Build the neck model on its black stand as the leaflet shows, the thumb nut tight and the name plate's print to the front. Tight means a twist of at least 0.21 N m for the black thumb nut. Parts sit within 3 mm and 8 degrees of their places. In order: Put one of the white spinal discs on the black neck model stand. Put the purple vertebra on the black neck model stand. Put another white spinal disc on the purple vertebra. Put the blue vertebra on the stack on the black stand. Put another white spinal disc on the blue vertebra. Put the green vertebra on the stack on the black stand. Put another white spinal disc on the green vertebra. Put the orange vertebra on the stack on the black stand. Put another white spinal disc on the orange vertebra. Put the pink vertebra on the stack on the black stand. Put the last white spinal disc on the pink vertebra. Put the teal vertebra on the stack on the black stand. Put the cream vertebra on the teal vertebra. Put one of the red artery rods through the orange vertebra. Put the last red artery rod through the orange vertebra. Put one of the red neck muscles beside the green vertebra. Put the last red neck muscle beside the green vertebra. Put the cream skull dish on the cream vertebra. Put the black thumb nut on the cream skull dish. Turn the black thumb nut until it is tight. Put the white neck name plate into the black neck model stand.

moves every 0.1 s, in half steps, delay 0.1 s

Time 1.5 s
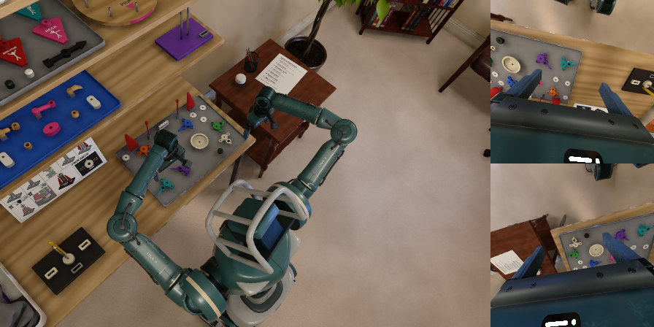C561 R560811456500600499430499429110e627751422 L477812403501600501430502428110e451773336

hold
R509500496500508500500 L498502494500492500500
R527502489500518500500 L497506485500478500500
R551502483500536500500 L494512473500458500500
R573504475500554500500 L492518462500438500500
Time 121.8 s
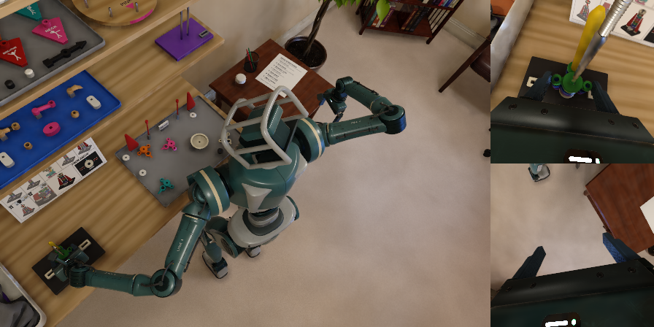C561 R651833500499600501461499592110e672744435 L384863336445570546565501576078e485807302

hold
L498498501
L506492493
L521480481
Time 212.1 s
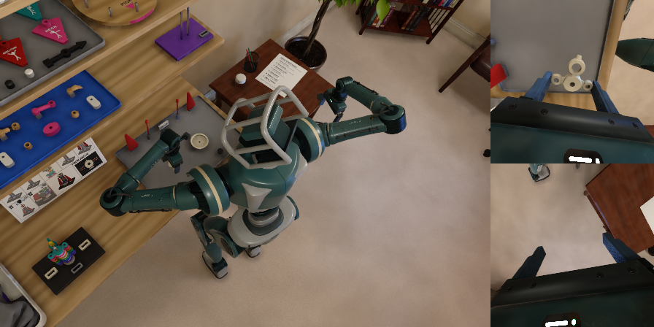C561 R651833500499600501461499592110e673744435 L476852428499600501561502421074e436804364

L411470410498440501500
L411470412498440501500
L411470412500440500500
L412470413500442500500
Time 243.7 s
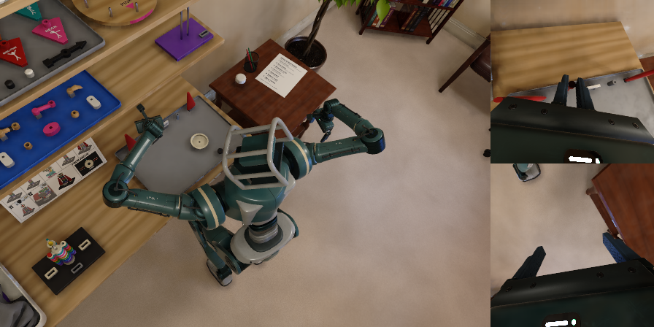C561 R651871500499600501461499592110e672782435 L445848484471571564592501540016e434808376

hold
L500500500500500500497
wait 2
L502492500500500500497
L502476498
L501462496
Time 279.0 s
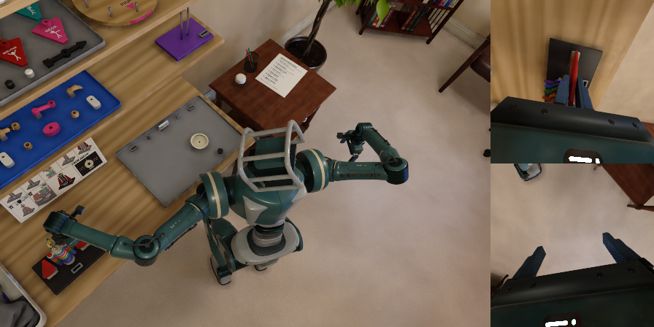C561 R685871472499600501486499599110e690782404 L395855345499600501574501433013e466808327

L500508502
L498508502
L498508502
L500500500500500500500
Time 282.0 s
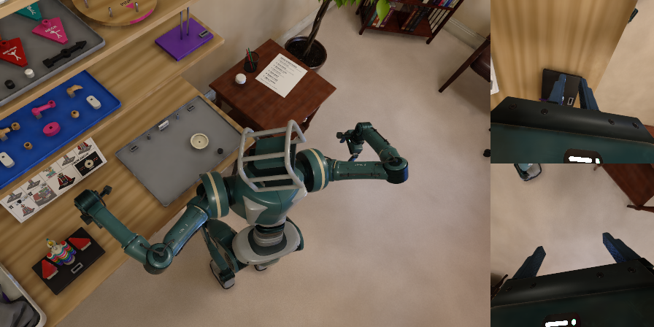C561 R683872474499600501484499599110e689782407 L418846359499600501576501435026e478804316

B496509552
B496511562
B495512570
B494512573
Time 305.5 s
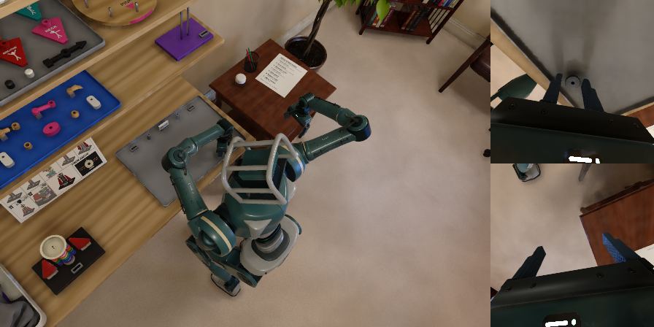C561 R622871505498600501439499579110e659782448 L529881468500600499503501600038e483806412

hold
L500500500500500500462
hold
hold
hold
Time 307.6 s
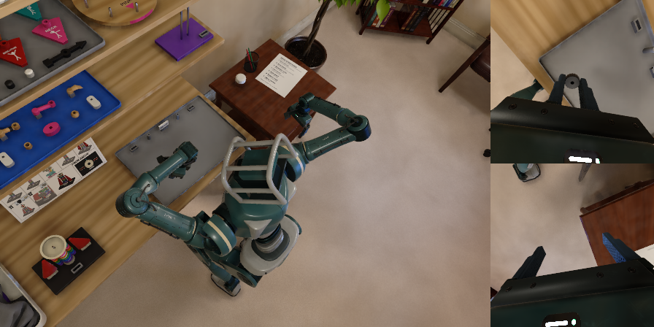C561 R622872505498600500439499579110e659782448 L471850416466594499499501600026e452782348

L404464412497496511500
L406466413498496509500e502532377
L406468413e511540379
L404466412498498501500
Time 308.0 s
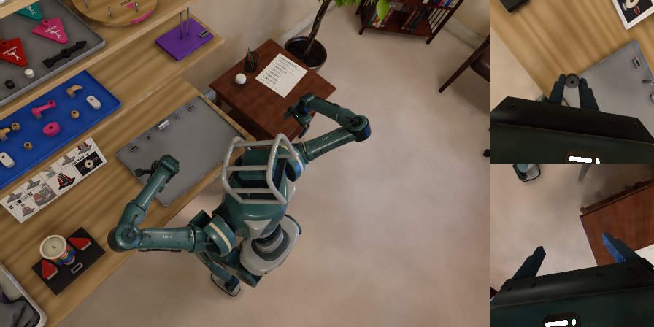C561 R622871505498600501439499579110e659782448 L451842398460591498497501600026e452789322

L404464412498498494500
L406464411499498490500
L410460410500498484500
L412458412500498475500
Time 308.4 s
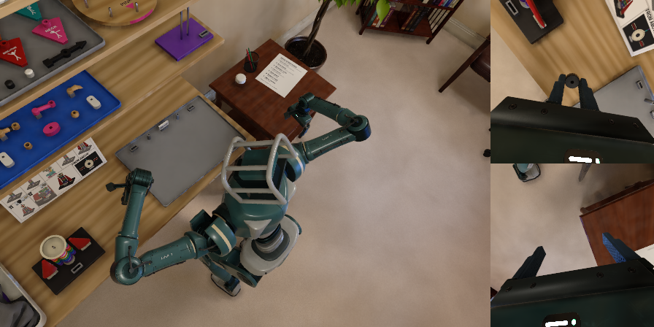C561 R622871505498600501439499579110e659782448 L431835379465594498496501600026e456802304

L415460413500498469500e511512478
L415462413499498467500
L412468412501498471500
L412478410500498475500
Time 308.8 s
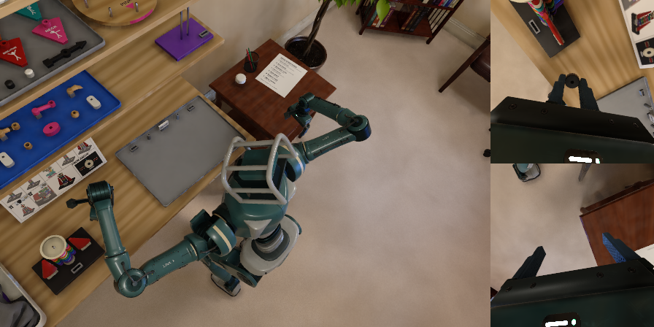C561 R622871505498600501439499579110e659781448 L413826361487599499495501600026e457803302

L411488408499498482500
L409498408499500488500
L421506420498500494500
L440510437e490482523
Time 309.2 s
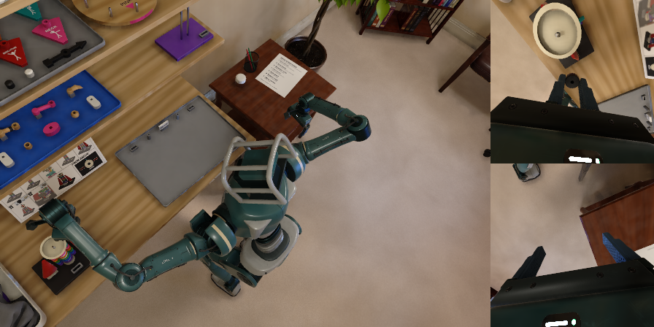C561 R622871505498600501439499579110e659781448 L394824342501600499495501600026e454801307

L463508462
L483502482
hold
hold
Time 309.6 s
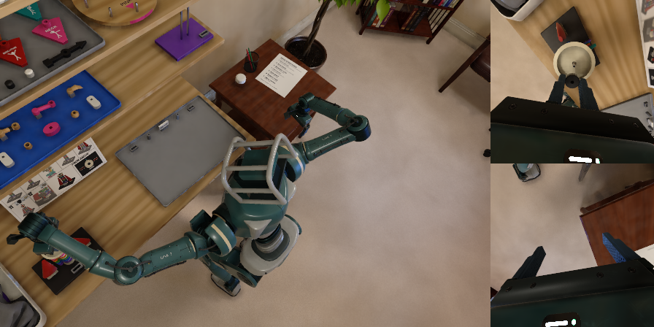C561 R622871505498600501439499579110e659782448 L388826335500600499495501600026e454799309

hold
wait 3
L496502501
L492502500
L490502501
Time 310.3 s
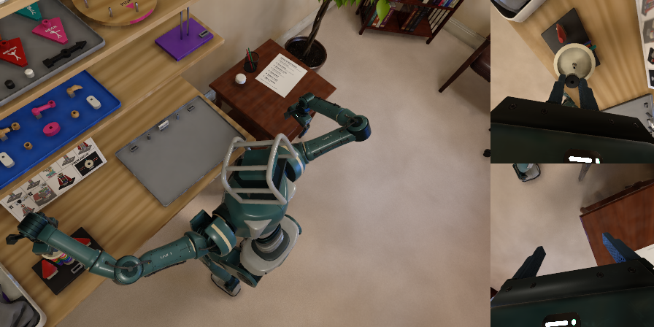C561 R622871505498600501439499579110e659782448 L387826335500600498495502600026e454799309

L487502499
L487502499
L488502501
L490502501
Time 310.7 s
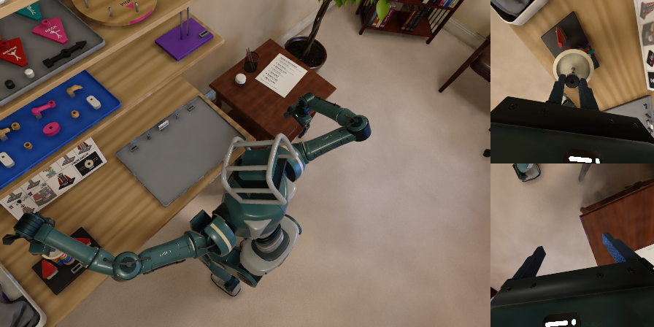C561 R622871505498600501439499579110e659782448 L385826335500600498495502600026e453798311

L492504500
L496506499
L498508499
L498500499
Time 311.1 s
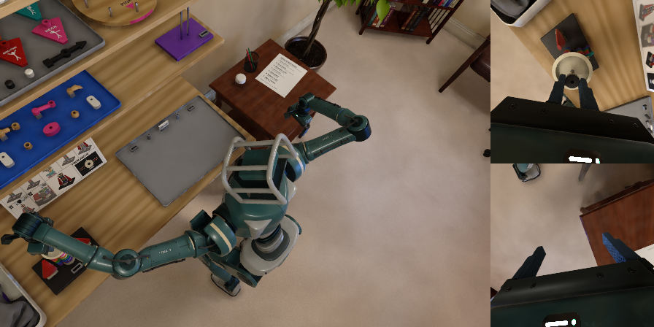C561 R622872505498600501439499579110e659782448 L384826335500600498495502600026e452798313

hold
hold
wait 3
L500502500
L500506500
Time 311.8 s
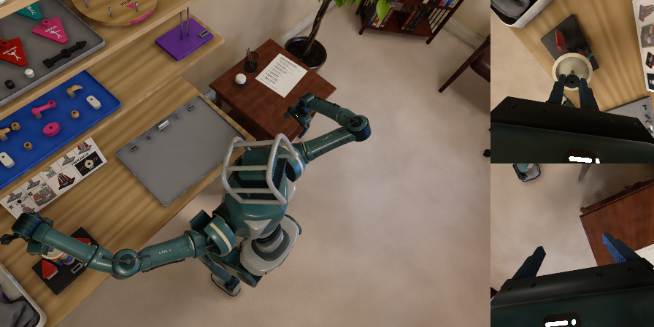C561 R622871505498600501439499579110e659782448 L383827335500600498495502600026e452798313

L500508500
hold
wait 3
L498508499
L498508501
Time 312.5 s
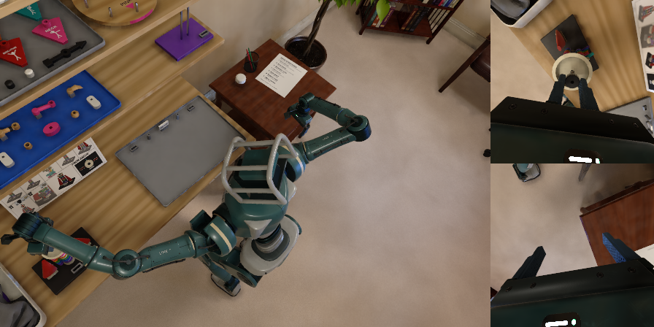C561 R622872505498600501439499579110e659782448 L384827335500600498495501600026e452798313

L501508502
hold
L502508499
hold
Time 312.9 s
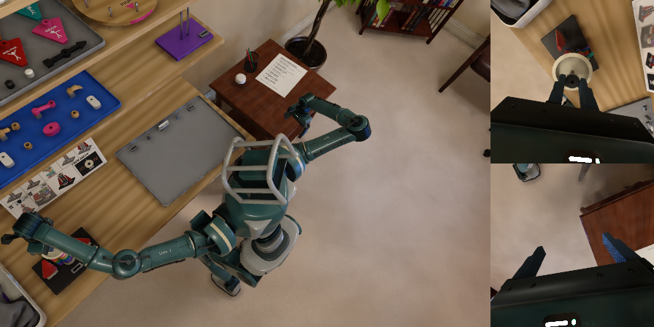C561 R622872505498600501439499579110e659782448 L384827335499600498495502600026e452798313

L501508498
hold
L499508496
hold
L497508495
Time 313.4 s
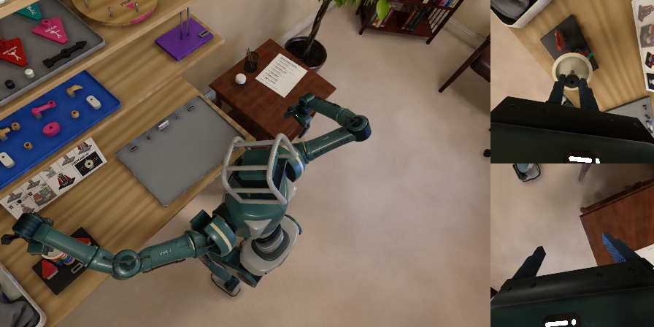C561 R622872505498600501439499579110e659782448 L384827335500600499495501600026e452798313

hold
L496508499
hold
L496508501
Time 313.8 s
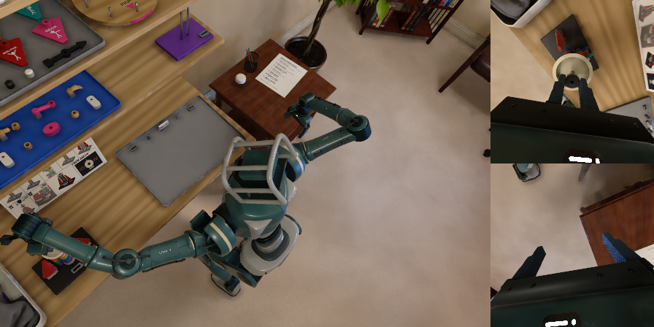C561 R622872505498600501439499579110e659782448 L383827335500600499495501600026e452798314

L497510503
L497508505
L499508504
L501508504
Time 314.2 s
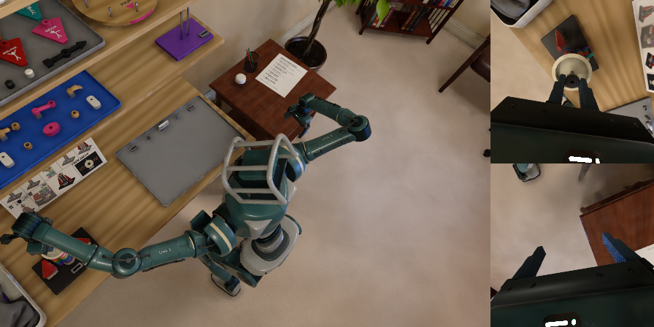C561 R622872505498600501439499579110e659782448 L383827336500600498495502600026e452797314

L505508503
L504508501
L504508499
L505508495
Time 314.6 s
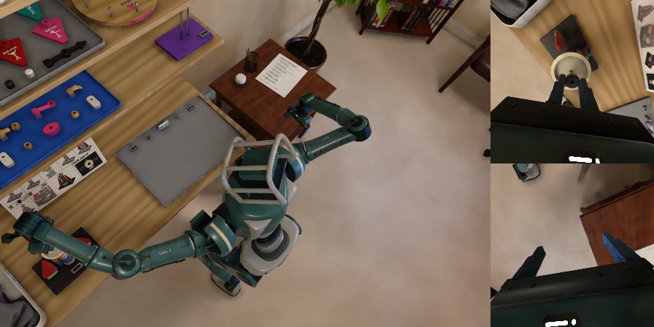C561 R622872505498600501439499579110e659782448 L384827336499600498495502600026e452798313

hold
L502508493
L502508491
L501508489
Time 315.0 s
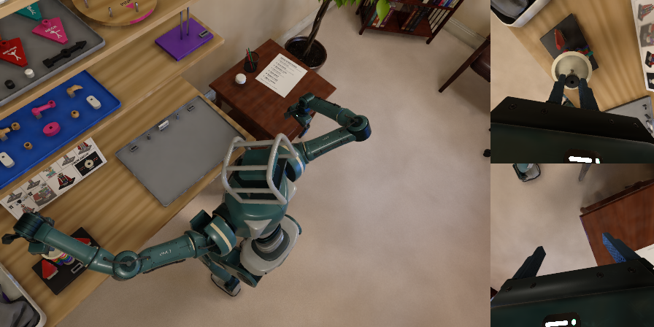C561 R622872505498600501439499579110e659782448 L384827336499600499495501600026e453798312

L497510490
L496508493
L495508495
L495510495
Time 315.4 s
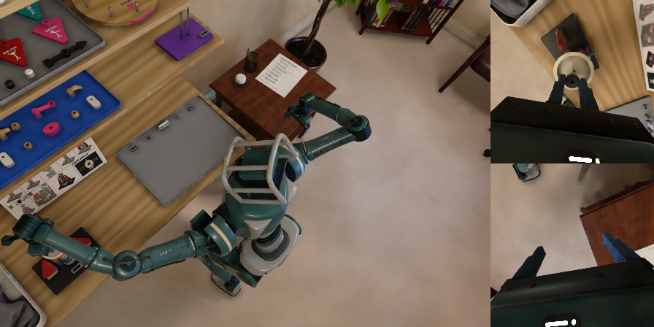C561 R622872505498600501439499579110e659782448 L384827335500600499495501600026e452798312

L493510496
L493508498
L494510500
L494510502
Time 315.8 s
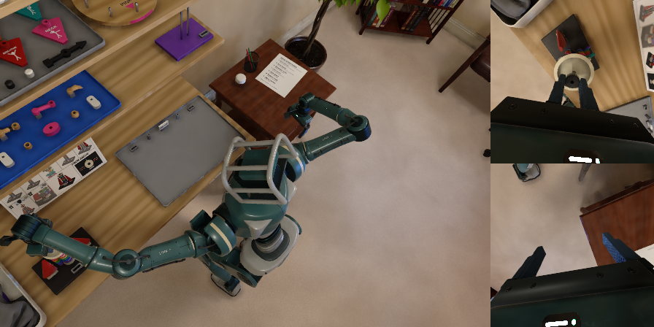C561 R622872505498600501439499579110e659782448 L383827334500600499495501600026e452798313

L492508502
L495508503
L495508505
L498508501
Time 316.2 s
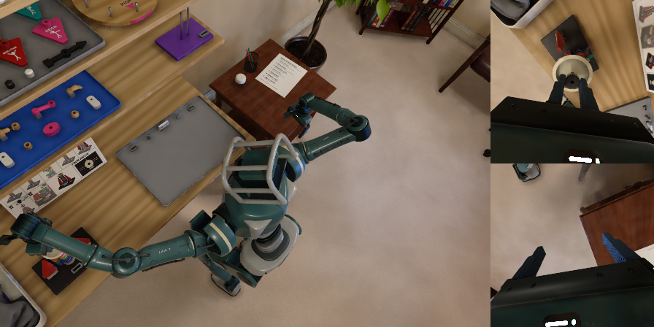C561 R622871505498600501439499579110e659782448 L383828335501600498495502600026e452798314

L499504498
hold
L499504498500500500500
L499506498
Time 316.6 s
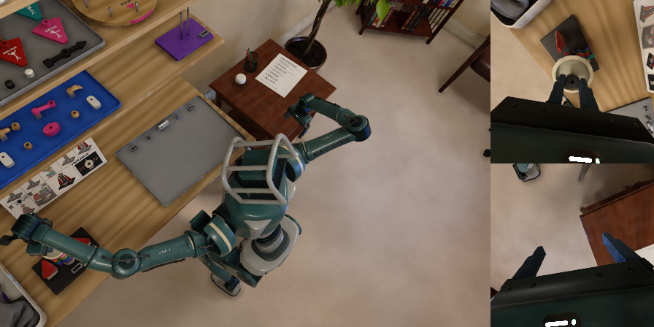C561 R622871505498600501439499579110e659782448 L383828335500600499495501600026e452798314

L499508498
L500508500
L500508500
L500506500499500498500
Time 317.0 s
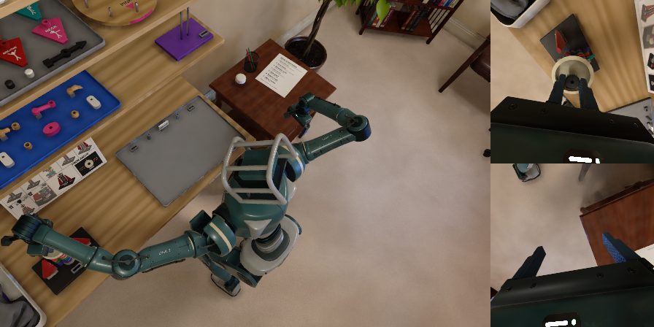C561 R622871505498600501439499579110e659782448 L383830335500600499495501600026e452799313

L500506500
L500506500500500500500
L499510498
hold
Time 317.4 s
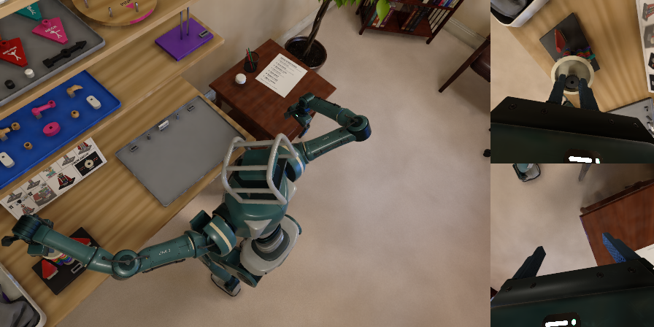C561 R622871505498600501439499579110e659782448 L383830335501600499495501600026e452799313

L500512500
hold
L498510499
hold
L498508499
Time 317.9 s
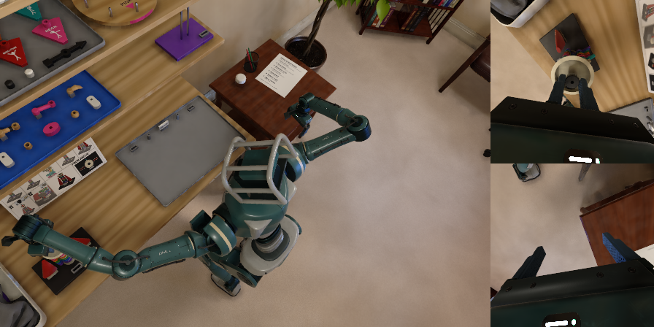C561 R622872505498600501439499579110e659782448 L383830335501600499495501600026e452799313

L498502501
hold
hold
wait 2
L498502501500506500504
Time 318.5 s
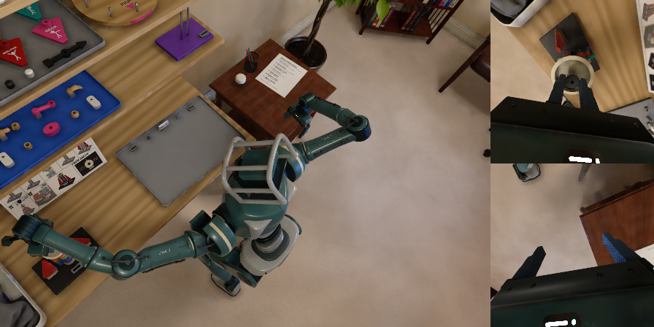C561 R622871505498600501439499579110e659782448 L383830335501600499495501600026e452799313

L498502499500542500500
L498502499500578500500
L497502497501596502500
L497502497501600502500
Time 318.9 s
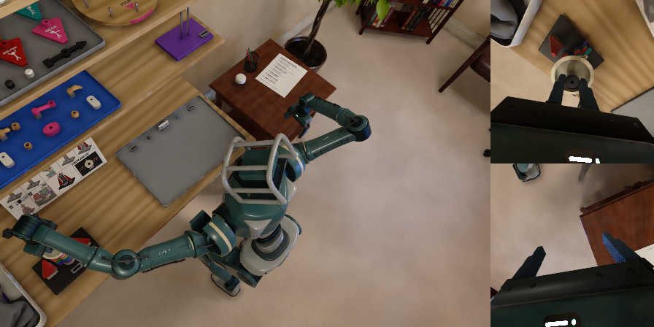C561 R622872505498600501439499579110e659782448 L384830335500600498541501591027e452800313

L497502497500602500500
L497502495500602500500
L497502495500600500500
L495502495500600500500
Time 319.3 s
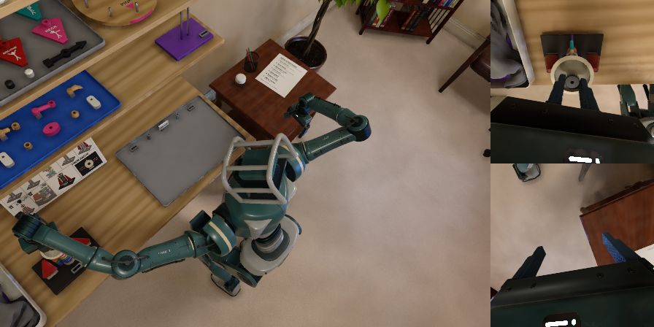C561 R622872505498600501439499579110e659782448 L385830335500600499587501548027e451800313

L495502495500602500500e502496501
L495502495501602502500
L493502496499602502500
L493502496499600502500
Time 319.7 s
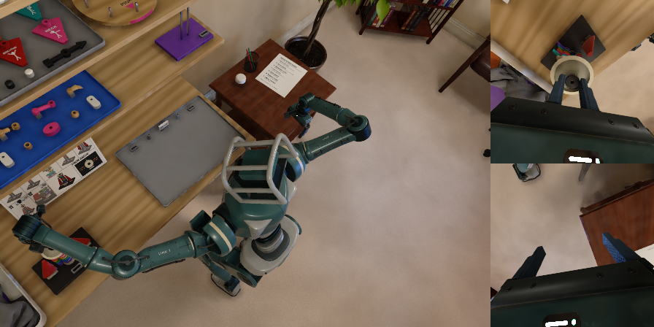C561 R622872505498600501439499579110e659782448 L386830334499600500595501468027e451800313

L491502496499600502500
L491502498501602502500
L491504498501600502500
L491504498499602502500e502496499
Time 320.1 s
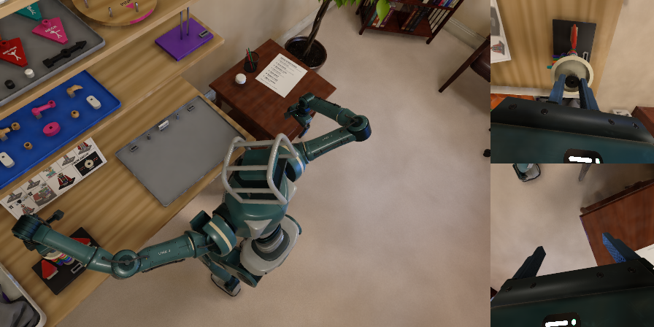C561 R622872505498600501439499579110e659782448 L385830333500600501548501413027e451800314

L491504498499602504500e499494498
L491504498501594502515
L491504498501560502508
hold
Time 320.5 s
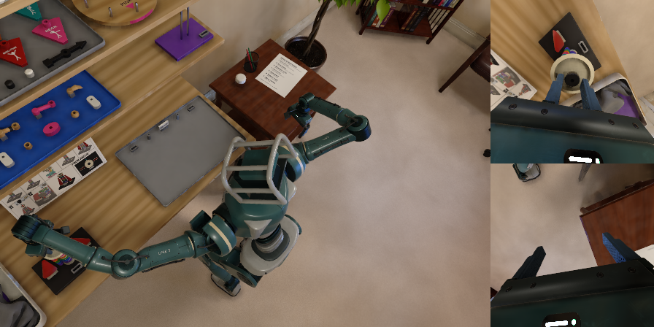C561 R621871505499600501439499579110e659782448 L383831332500600502488502401041e451800314

hold
L502498499501492502500
L502500499500456500500
L504500499500416500500
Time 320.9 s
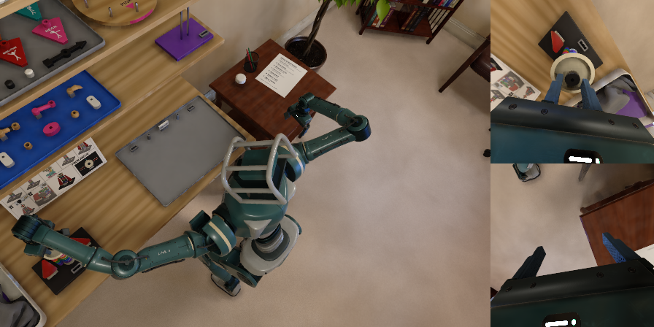C561 R621871505498600501439499579110e659782448 L384830332499600502500502400035e451800313

L502500501500396500500
L500500500500392500500
L500500500500392500500
L500500500500392500500
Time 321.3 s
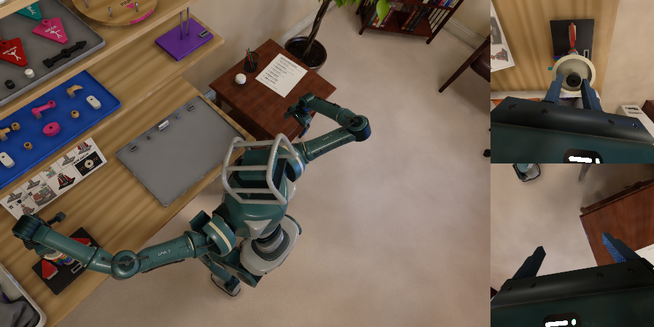C561 R622871505499600501439499579110e659782448 L385830333498600500570501429035e451800313

L500500500500392500500e502492501
L500500500500392500500
L500498500500392500500
L500500500500392500500
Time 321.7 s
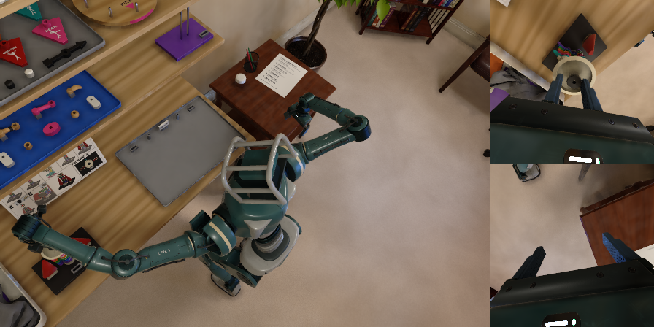C561 R622871505498600501439499579110e659782448 L385830334499600499600501491035e451799313

L500500500500392500500
L500500500500392500500
L500500500500392500500
L500500500500392500500
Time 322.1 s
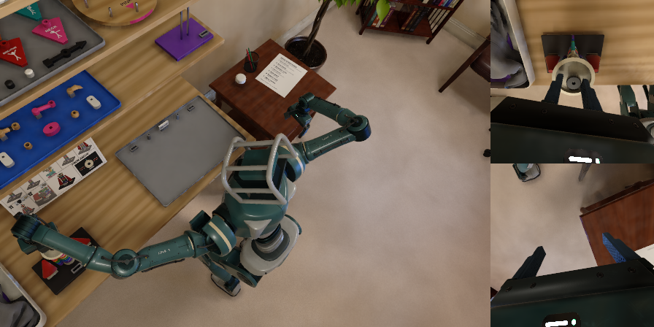C561 R622871505498600501439499579110e659782448 L384830335500600499570501572035e451800314

L502500499500392500500e503496497
L500500500500392500500
L501500502498392501500
L501500502500390500500
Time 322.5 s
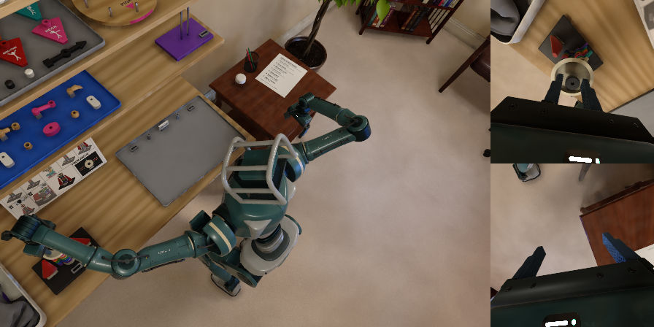C561 R622871505498600501439499579110e659782448 L382830335501600499507501600035e451799314

L500500500500392500500
L499500498500392500500
L500502500500392500500
L500502500500392500500e503494497
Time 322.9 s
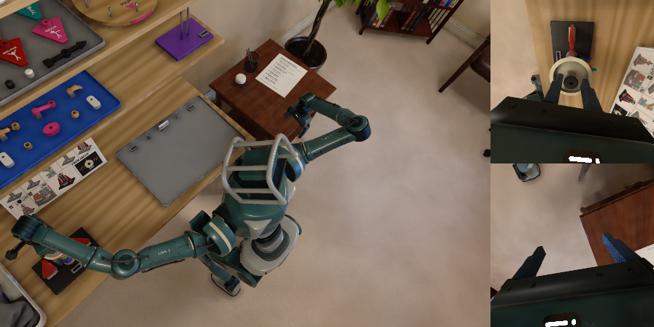C561 R622871505498600501439499579110e659782448 L382830334502600500426501568035e451800313

L500500500500392500500
L500498500500400500493
L500500500500436500500
L498500501500476500500
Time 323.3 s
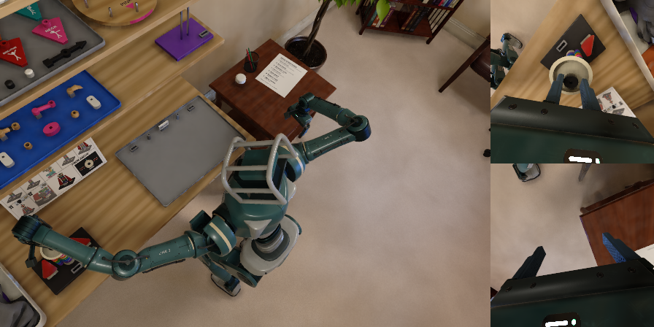C561 R622871505498600501439499579110e659782448 L382830332502600501400502507029e452799313

L496500501500496500493
hold
hold
L496502501501508502500
